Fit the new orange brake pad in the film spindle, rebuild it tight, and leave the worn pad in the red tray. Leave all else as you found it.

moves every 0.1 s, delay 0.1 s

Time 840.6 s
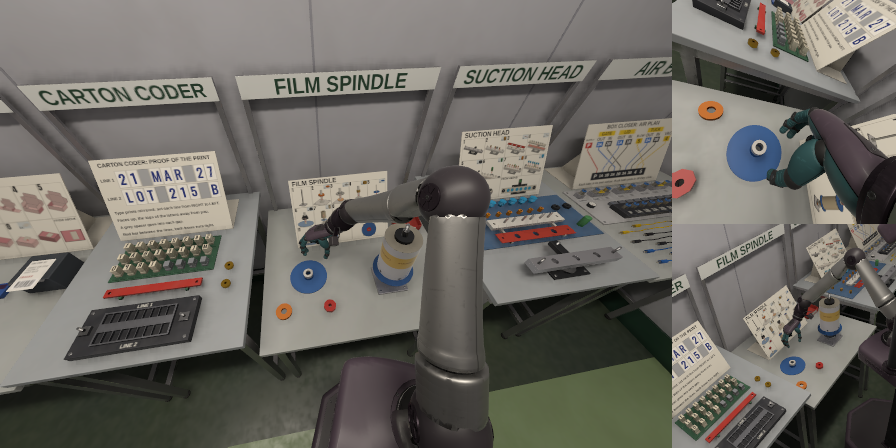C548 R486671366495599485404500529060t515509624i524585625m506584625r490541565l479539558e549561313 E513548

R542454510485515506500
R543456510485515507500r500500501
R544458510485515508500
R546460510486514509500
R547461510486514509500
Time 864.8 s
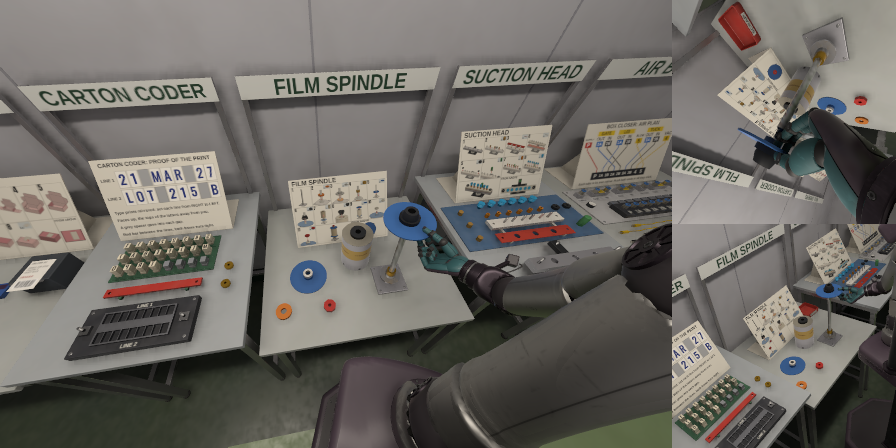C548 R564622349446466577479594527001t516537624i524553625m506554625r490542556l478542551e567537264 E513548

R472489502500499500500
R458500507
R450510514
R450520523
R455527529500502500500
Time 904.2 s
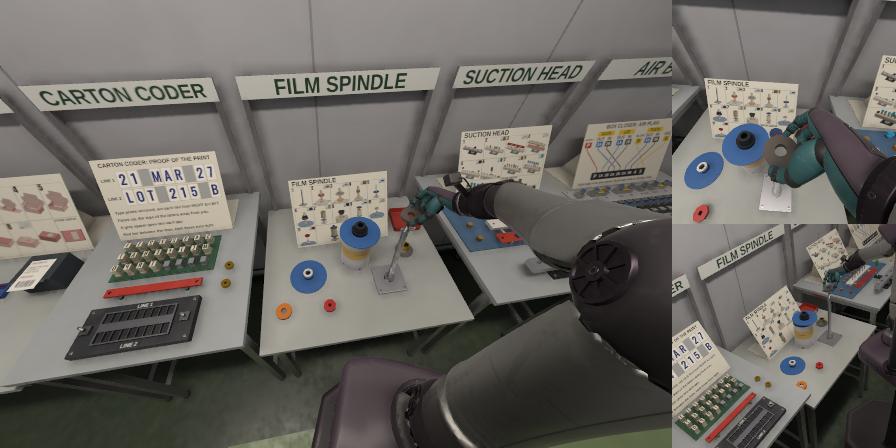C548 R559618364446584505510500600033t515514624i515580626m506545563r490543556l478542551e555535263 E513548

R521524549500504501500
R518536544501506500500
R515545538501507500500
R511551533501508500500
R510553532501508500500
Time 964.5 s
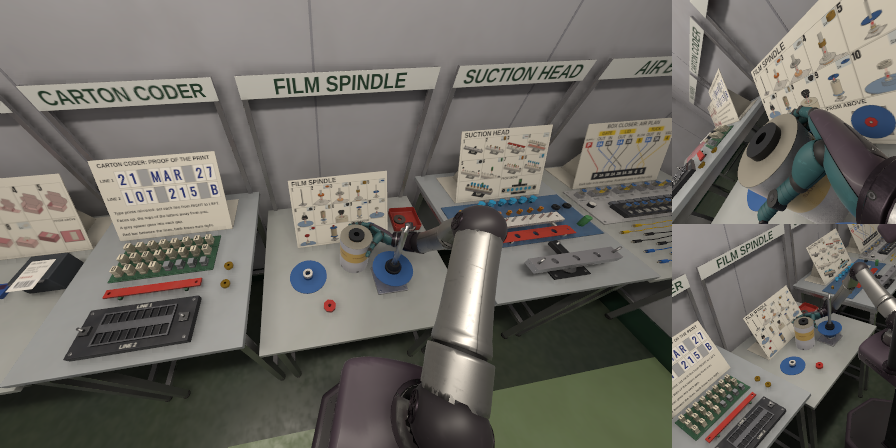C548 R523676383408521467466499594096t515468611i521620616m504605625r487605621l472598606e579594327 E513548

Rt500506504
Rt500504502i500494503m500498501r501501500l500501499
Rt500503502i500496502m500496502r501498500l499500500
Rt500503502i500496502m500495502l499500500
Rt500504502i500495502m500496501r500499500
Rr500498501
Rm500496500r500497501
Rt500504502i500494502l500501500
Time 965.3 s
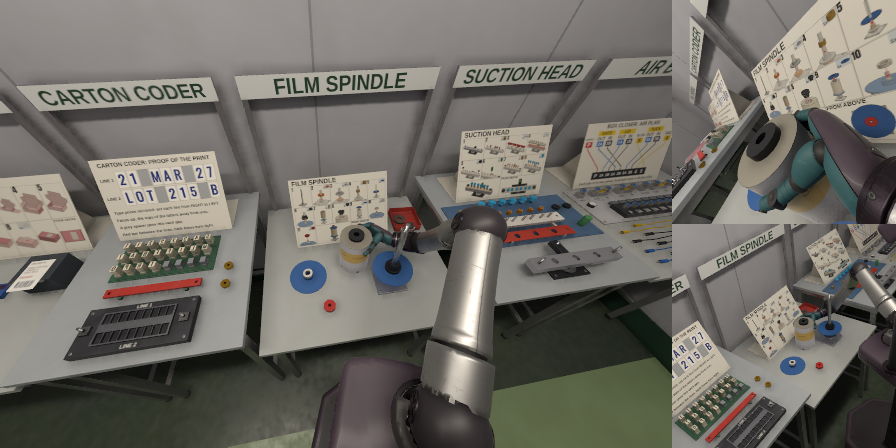C548 R523676383408521467466500594096t515476616i521609623m504607625r488607621l472600605e579594327 E513548

Rt500506503r500498501
hold
Rt500508503i500492503m500494501
Ri500491503l500504498
Rt499508503i500490503m500493501r500497501
Rt499508503i500489504m500492501r500496501
Rt499506503i500492503m500494501r500497501
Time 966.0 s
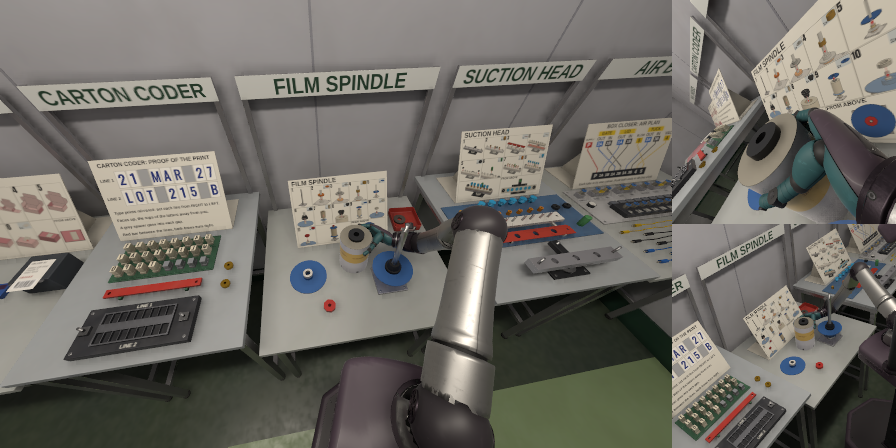C548 R523676383408521467466500594096t516478617i521609623m504607625r488607622l472604602e579594327 E513548

Rt500502501i500497501m500498500r500499500l500499501
Rt500499499i500500499m500501499r500501499l500499500
Rt500496498i500503498m500503498r500504498l500503498
Rt500495497i500505497m500505497r500505497l500505496
Rt500490491i500514490m500513491r500512492l499513490
Rt500490490i500511492
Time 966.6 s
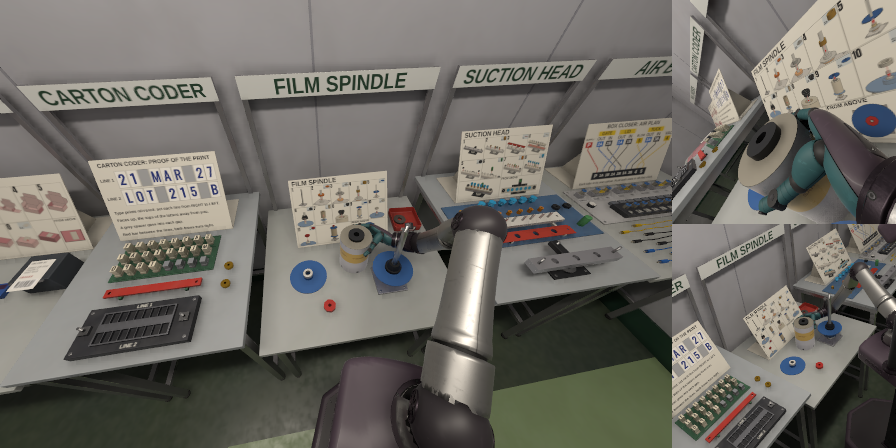C548 R523676383408521467466500594096t515474615i521612620m504610623r488611620l473606601e579594327 E513548

Rm500510494r500508494l499509493
Rt501498496i500502499m500504497r500506496l499505496
R501499496m500502499
R503499493t502500499r500502499
R503499493i500499500l500501499
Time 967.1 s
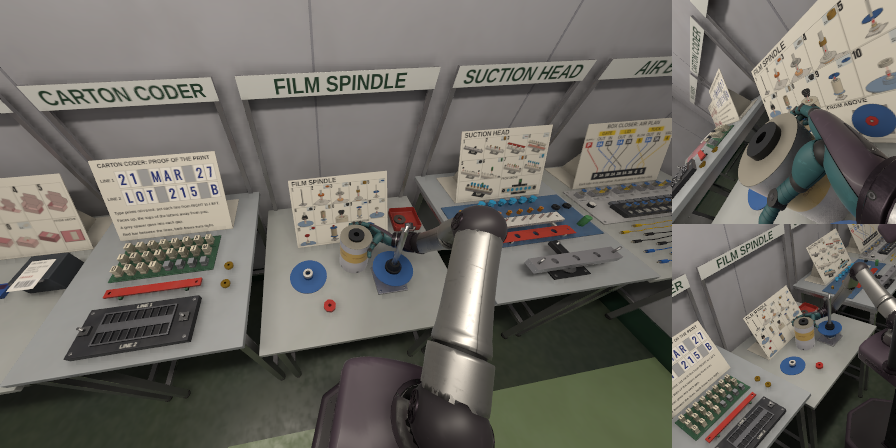C548 R523676383408521467466500594096t514464605i521623613m504623614r488623611l471619591e579594327 E513548

Rt502500501
Rt501502503
Rt500505507
hold
Rt500503503i500495504m500494505r500494505l501494506
Rt500508505i500489508m500488508r500488508l501489510
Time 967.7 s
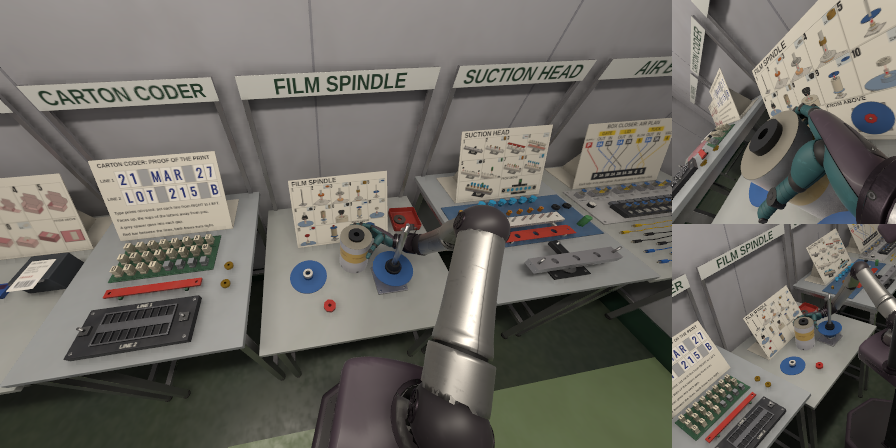C548 R524676381408521467466500594096t515470613i521622613m504623615r488624611l471620590e579594326 E513548

Rt500511506i500489508m500487508r500487508l501488509
Rt500511506i500488507m500487506r500487507l500489508
Rt500507504i500500499m500500499r500488504l500491506
Ri500495502m500498500r500499500l500498502
Rt501509502i499490503m500495500r500499500
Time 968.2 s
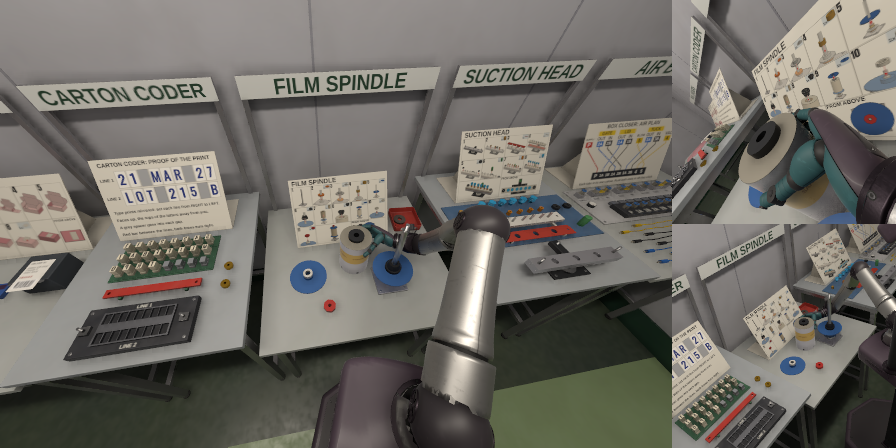C548 R524676381408521467466500594096t514480619i521613620m504612622r488609620l472603603e579594326 E513548

Rt502522505i499482505m500490502r500497501
Rt502525505i499480505m500489502r500495502
Rt501526505i499479506m500485504r500495502l500499501
Rt501529505i499477507r500495502l500497502
Rr500494502
Rr500494502
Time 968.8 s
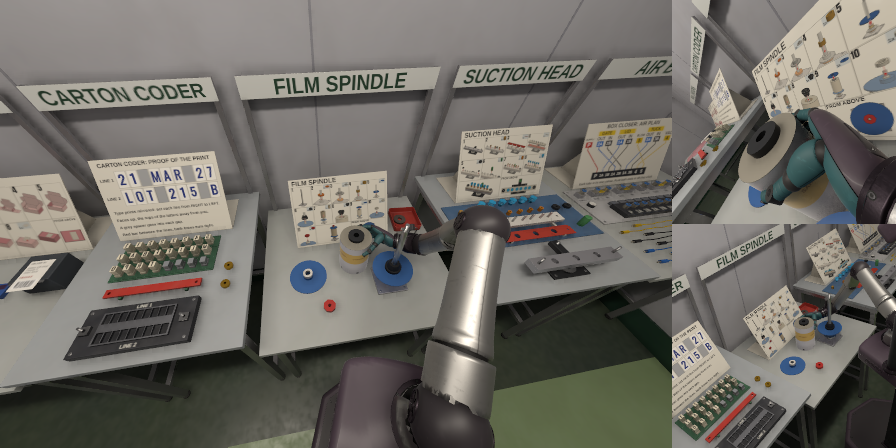C548 R524676381408521467466499594096t515484621i521611622m504610623r488608621l472603603e579594326 E513548

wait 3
Rt500530504i500477506m500487502r500494502
Rl500498501
hold
hold
Rt500515503i500488504m500493501r500496501l500499500
Rt499500500i500499500m500499500r500499500l500501500
Rt500497498i500501499m500502499r500502499l500502499
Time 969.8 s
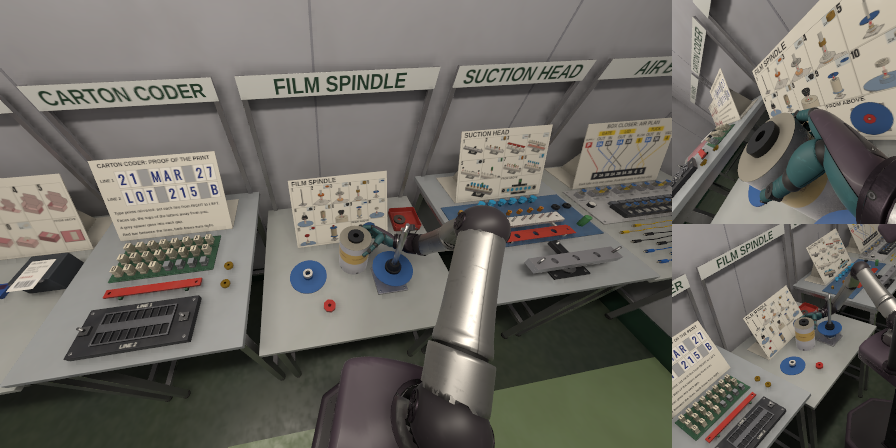C548 R524676381408521467466499594096t516484621i522612621m504611624r488609621l473600604e579594326 E513548

Rt499495497i500503498m500503498r500504498l500503498
Rt499493495i500509493m500509493r500511493l499514490
Rt500485489i500518485m500517485r500519485l498521483
Rt501485488i500514488m500514488r500515488
Rt500490492i500508493
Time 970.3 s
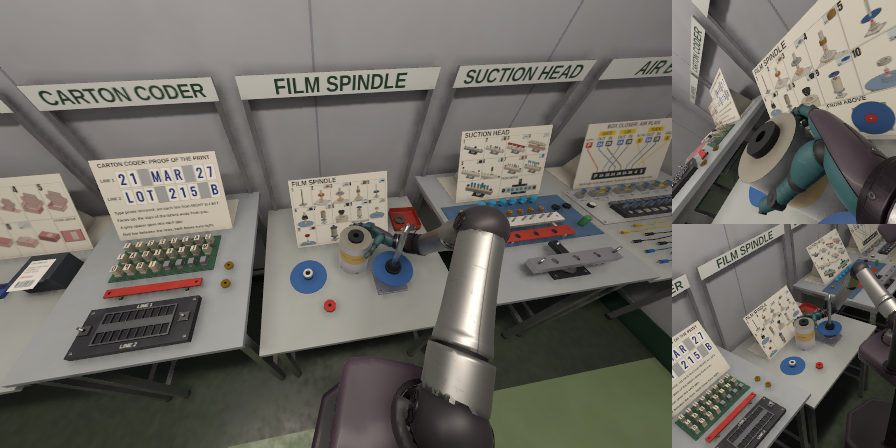C548 R524676381408521467466500594096t515473614i521625611m504624613r488624611l472617593e579594326 E513548

Rt500495496r500504497l499504495
Rt500499499l499503496
R500500499500499500500t500500499r500501499l499503496
R500500499500497500500
R499500498500495500500
R499499498500493500500
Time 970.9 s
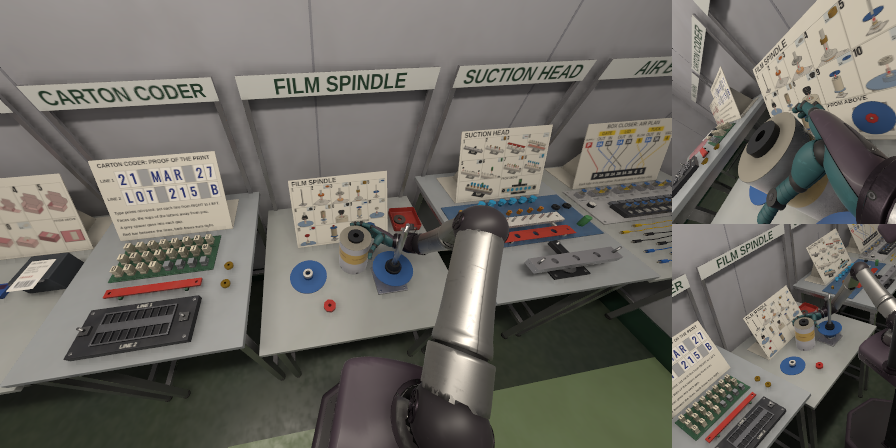C548 R524676381409521465464500593096t515465607i522629607m504629609r487630606l470622587e579594326 E513548

R498499497500493500500
R498499497500492500500
R498499496500492500500
R498499496500493500500
R498499496500493500500
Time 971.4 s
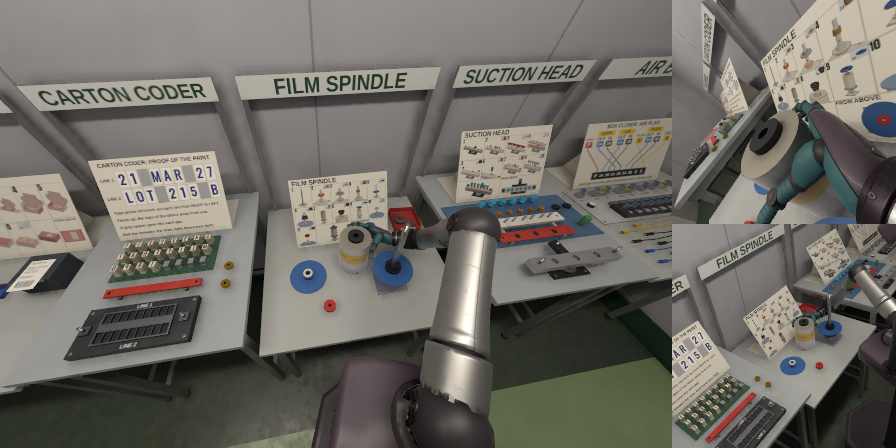C548 R523676379413521454453500589096t515465607i522629607m504629609r487630606l470622587e577596328 E513548

R497499496500494500500
R498499497501495500500
hold
hold
hold
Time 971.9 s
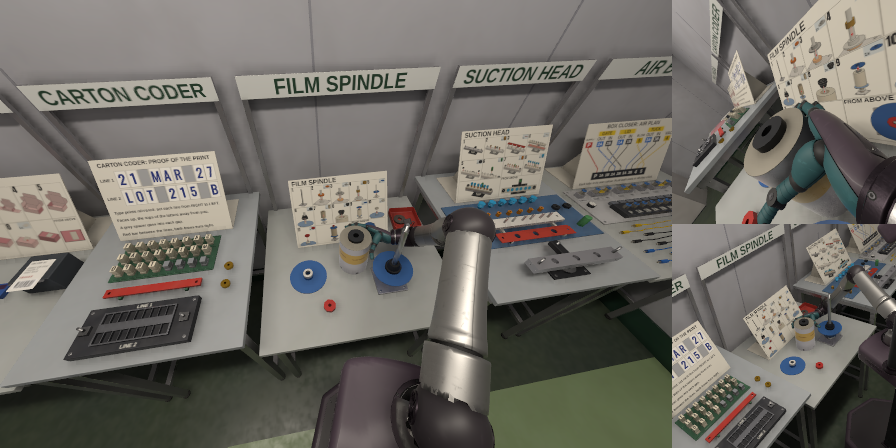C548 R522676378417521448447500585096t515465607i522629607m504629609r487630606l470622587e576598329 E513548

Rt500507507i500489510m500488510r500488510l502488511
Rt500511509
Rt500511508i500487510m500488509r500487509l501488510
Rt500509506i500500499m500487508r500486508l499502498
Rt500498500m500488507r500487506
Rt500493495i499501498m500494502r500495503l499502499
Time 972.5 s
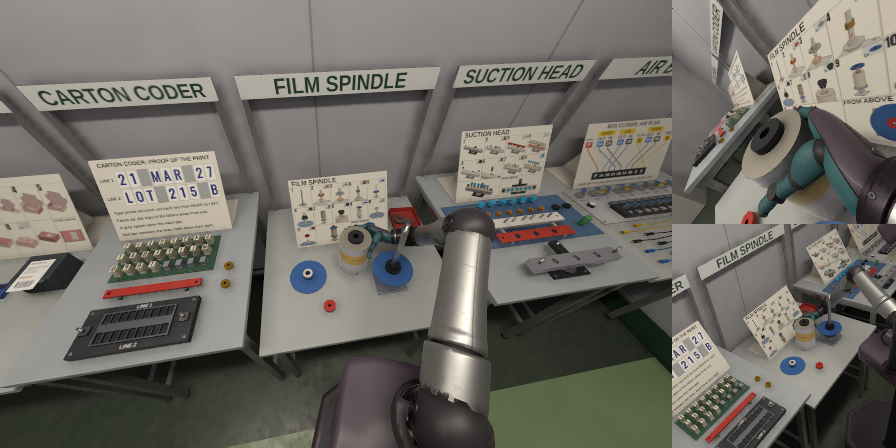C548 R522676379417521449447499585096t515474615i522620616m504615621r488614617l473608599e576598329 E513548

Rt500503500i499489506m500498498r500498501l500498502
Rt501520508i499482509m499498498r500499500
Rt501529511i500479508m500492500r500494502
Ri500483505
Rt502524506i499479507m500486504r500493502l500497502
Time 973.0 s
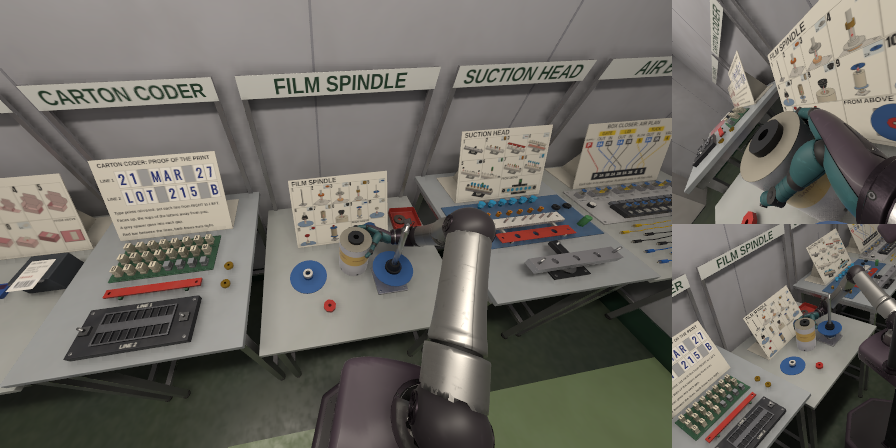C548 R522676378417521449447499585096t515482619i521612619m504611621r488611619l472608600e576598329 E513548

hold
Rt502526505i499479507m500486504
Rl500498501
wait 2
Rt501525505l499501499
hold
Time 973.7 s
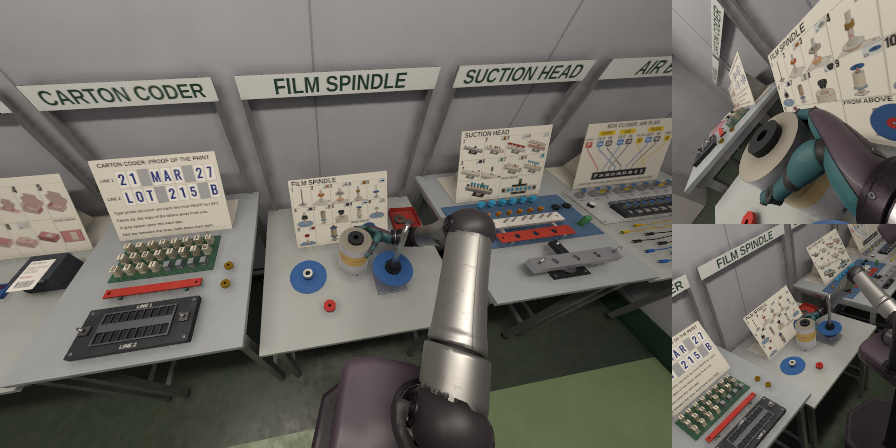C548 R523676378417521449447499585096t515483620i521612621m504609624r488609620l473604602e576598329 E513548

R499499498499500500500
hold
hold
R499498498
R499496498
R499493498t501524504r500493502l500501500
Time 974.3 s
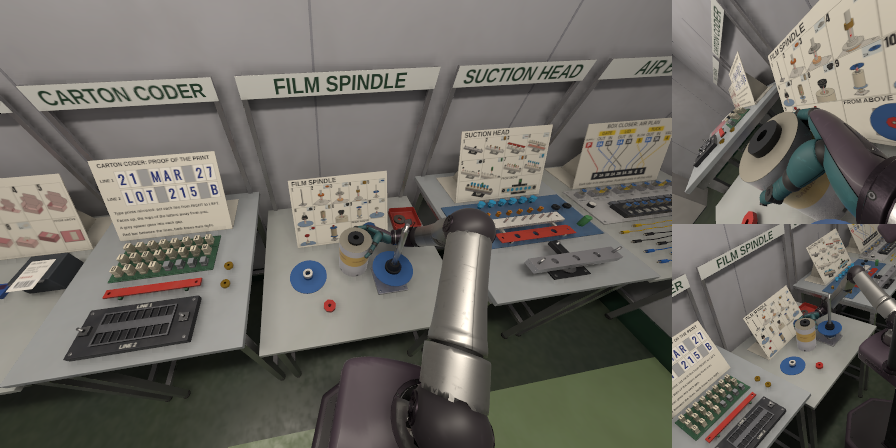C548 R523676378417521449447499585096t515482620i521612621m504609624r487609620l472605601e576599329 E513548

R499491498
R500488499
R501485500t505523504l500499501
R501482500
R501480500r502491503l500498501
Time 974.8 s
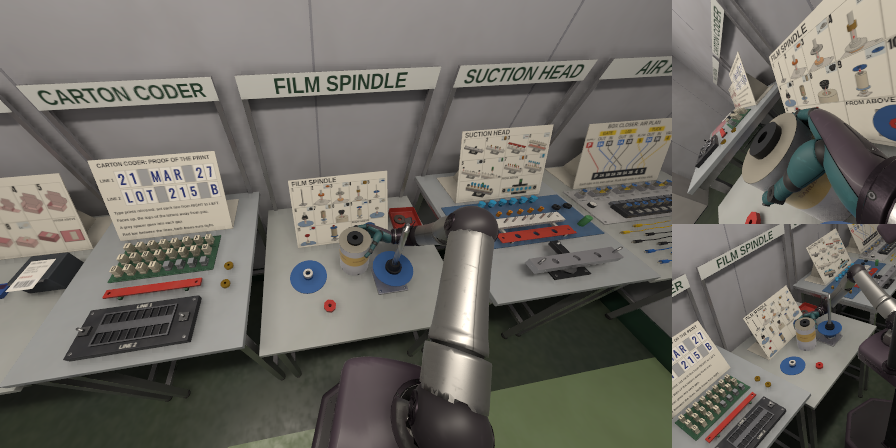C548 R522673378417520449447500585096t511483620i520611621m503610624r486609620l472606601e576596328 E513548

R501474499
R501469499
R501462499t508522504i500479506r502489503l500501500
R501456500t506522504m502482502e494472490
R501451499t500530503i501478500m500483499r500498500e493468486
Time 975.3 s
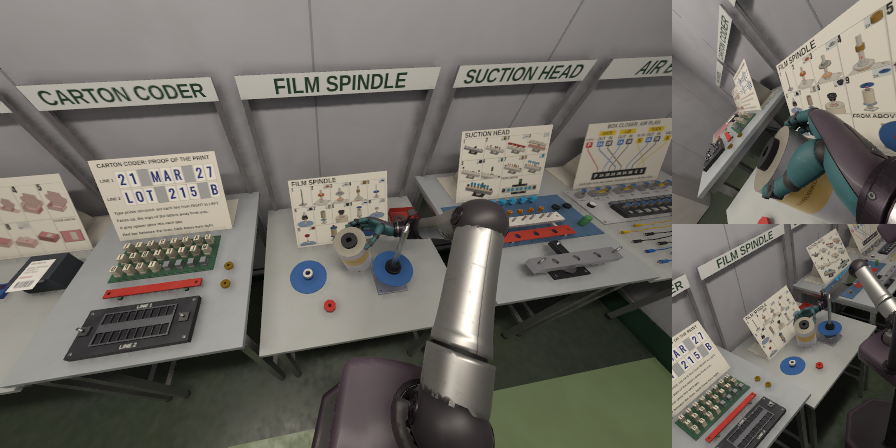C548 R522662378417520449447499585088t516495624i520597626m504601625r487602623l472604602e576588325 E513548

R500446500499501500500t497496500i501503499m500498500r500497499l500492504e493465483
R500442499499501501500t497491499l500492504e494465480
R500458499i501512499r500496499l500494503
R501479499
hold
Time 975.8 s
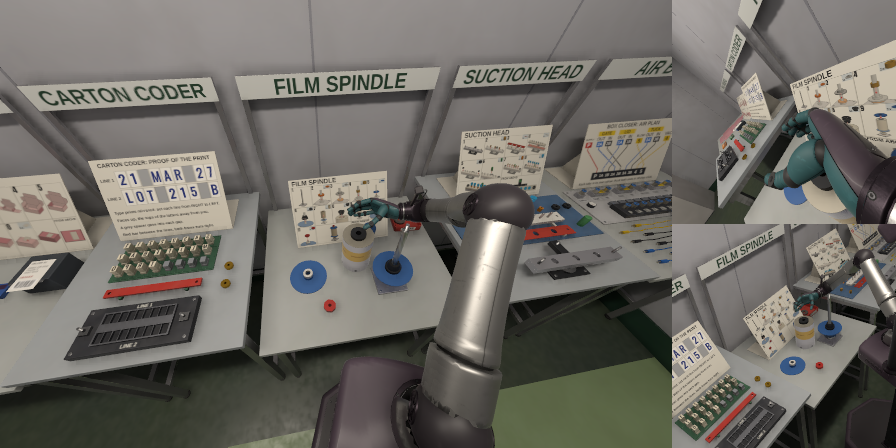C548 R522639379416520449448500585077t515501625i521593626m504593626r488596622l473594607e573572318 E513548

hold
hold
R505505503500501499500t500491499i500509499m500510499r500509500l500507496
R510513509t500481494i500521493m500521494r500520495l499517490
R518523517501502499500t500475491i500526487m500528488r500528487l498526481
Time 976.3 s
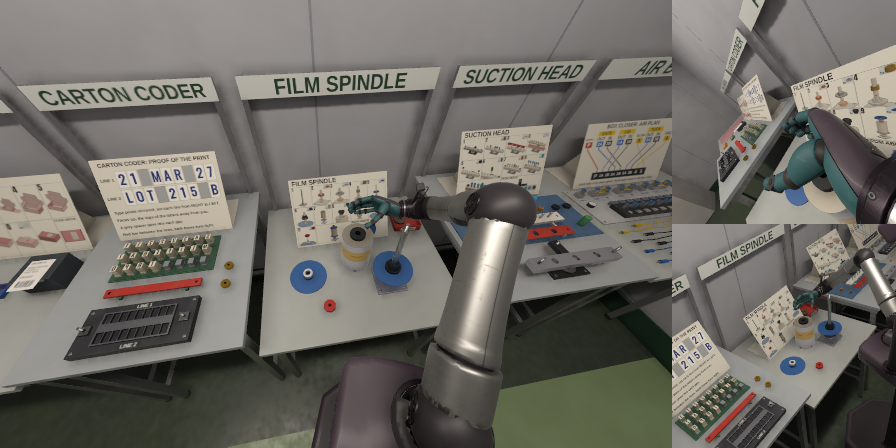C548 R523639380416520450448500586089t515495624i521600625m504599625r488600622l473597606e573572317 E513548

R525531522t502474485i500524485m500525485r500526484
R529537524501500500500t499483489i500515489
R530542523500499501500t498491492i500508494m500508494l499505495
R527548517500498501500t498494494i500503497l499504495
R523551511500498501500
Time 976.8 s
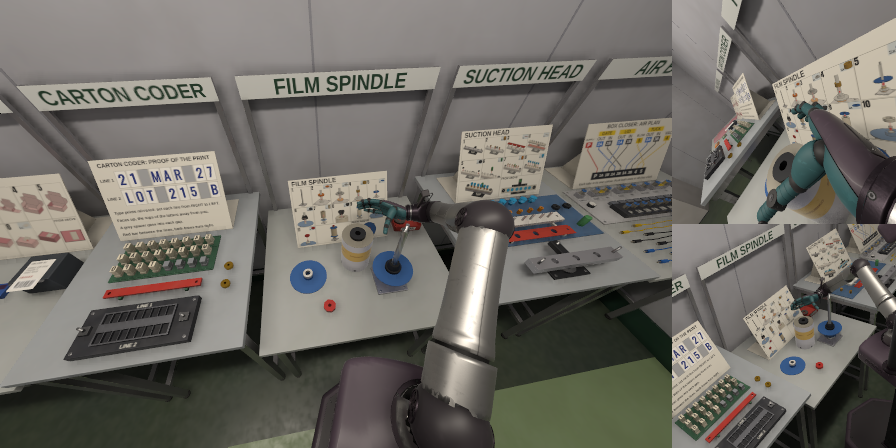C548 R535655390416520450448499586096t515466609i521628609m504629610r488630606l470622587e578589325 E513548

R515551502500498500500
R507546496500498499500e498540509
R499533492e496524506
R493519492500499499500
R494508494
